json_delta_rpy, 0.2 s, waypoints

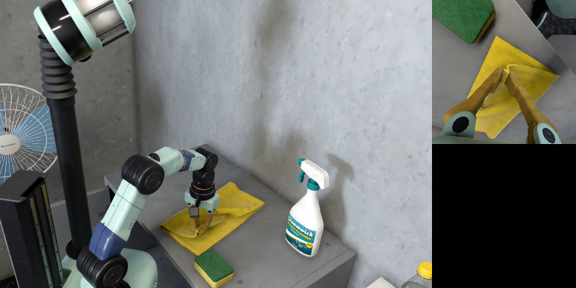R 233 259 46, -2 -4 -100, -95 33 1, 4. Camera 365 -579 797, -10 87 -49, 99 15 5

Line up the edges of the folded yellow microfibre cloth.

{"arm": {"position": {"x": 0.1, "y": 0.2, "z": 5.1}, "grip": 0.00}}
